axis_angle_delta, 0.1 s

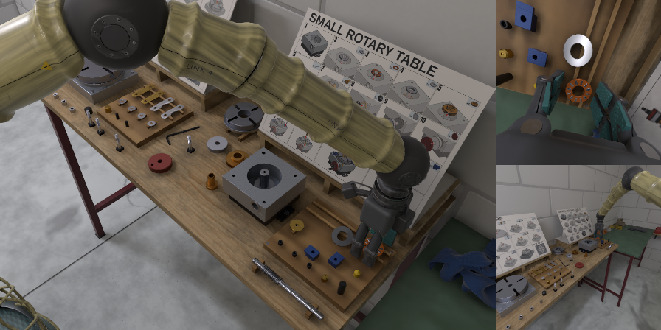R 736 -799 899, 0 0 -100, 100 -8 0, 58. Base. Camera 181 -946 1650, 53 45 -71, 65 -76 0

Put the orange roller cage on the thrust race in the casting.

position: 0.0 0.0 0.0; rotation: 1.00 0.05 0.01 0.1; gripper: 3.4
base: 0.0 0.0 0.0
